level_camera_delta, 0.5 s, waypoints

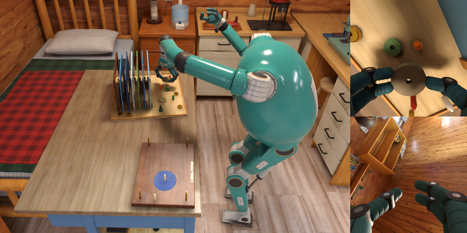R 174 573 1666, -55 -56 -62, 83 -46 -33, 19, tips 0 -19 145, 12 18 147, -12 18 147. L -47 881 1441, 0 100 0, -88 0 47, 43, tips 0 32 130, 12 -29 131, -12 -28 131. Base. Camera 1765, 0 62 78, 100 0 0

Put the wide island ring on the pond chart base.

R500500499500500500501t500499500i500500500m500500500 L519452321500500499485t500496499i500503499m500503499 B500500500
